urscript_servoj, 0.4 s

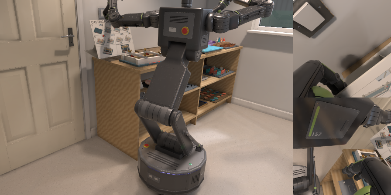R joints 108 36 -83 102 145 -92 -55, 313 -81 1159, -11 -10 -99, -67 74 0, 96, tips 16 -12 123, 21 104 125, 4 106 126, -13 107 122, -28 103 103. L joints -64 74 111 75 51 -115 31, 146 738 1129, -6 -29 -96, -12 -95 29, 0, tips 15 -41 124, 23 -53 125, 6 -53 125, -9 -40 61, -20 -38 54. Torso joints 427. Base. Camera -1335 -649 1254, 77 52 -37, 57 -82 3
servoj([1.8914, 0.6287, -1.4442, 1.7743, 2.5271, -1.5984, -0.9647]) # right
rq_move(0) # right
set_thumb([0.016, -0.012, 0.123]) # right
set_index([0.021, 0.104, 0.125]) # right
set_middle([0.004, 0.106, 0.126]) # right
set_ring([-0.013, 0.107, 0.122]) # right
set_little([-0.028, 0.103, 0.103]) # right
servoj([-1.1158, 1.2878, 1.9437, 1.3029, 0.8832, -2.0156, 0.5471]) # left
rq_move(255) # left
set_thumb([0.015, -0.041, 0.124]) # left
set_index([0.023, -0.053, 0.125]) # left
set_middle([0.006, -0.053, 0.125]) # left
set_ring([-0.009, -0.040, 0.061]) # left
set_little([-0.020, -0.038, 0.054]) # left
set_torso([0.427])
set_base([0.000, 0.000, 0.0000])

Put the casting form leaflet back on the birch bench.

servoj([1.8937, 0.6306, -1.4430, 1.7815, 2.5284, -1.5950, -0.9602]) # right
set_index([0.021, 0.105, 0.124]) # right
set_little([-0.029, 0.105, 0.102]) # right
servoj([-1.1159, 1.2869, 1.9500, 1.3012, 0.8806, -2.0189, 0.5414]) # left
set_thumb([0.018, -0.063, 0.113]) # left
set_index([0.021, -0.042, 0.121]) # left
set_middle([0.005, -0.042, 0.119]) # left
set_ring([-0.010, -0.041, 0.061]) # left
set_base([0.094, -0.010, -0.0008])
